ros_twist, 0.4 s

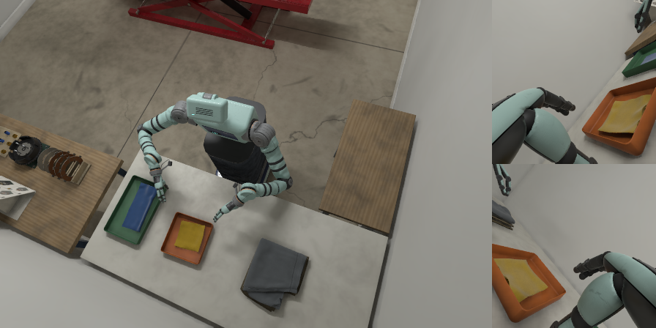R 530 -177 159, 41 33 -85, 77 38 51, 81, tips 13 -11 103, 18 89 104, 3 89 105. L 532 158 161, 40 -32 -86, -76 40 -51, 81, tips 12 11 103, 18 -85 105, 3 -89 106. Base. Camera 691 503 1580, -30 -21 -93, -35 93 -10

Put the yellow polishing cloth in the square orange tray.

right_twist: {linear: {x: -0.110, y: -0.040, z: 0.006}, angular: {x: -0.11, y: -0.24, z: 0.01}}
right_gripper: {position: 0.081}
right_thumb: {thumb_x: 0.000, thumb_y: 0.000, thumb_z: 0.000}
right_index: {index_x: 0.000, index_y: 0.000, index_z: 0.000}
right_middle: {middle_x: 0.000, middle_y: 0.000, middle_z: 0.000}
left_twist: {linear: {x: -0.114, y: 0.045, z: 0.010}, angular: {x: 0.06, y: -0.24, z: 0.03}}
left_gripper: {position: 0.081}
left_thumb: {thumb_x: 0.000, thumb_y: 0.000, thumb_z: 0.000}
left_index: {index_x: 0.000, index_y: 0.000, index_z: 0.000}
left_middle: {middle_x: 0.000, middle_y: 0.000, middle_z: 0.000}
cmd_vel: {linear: {x: 0.000, y: 0.000}, angular: {z: 0.000}}
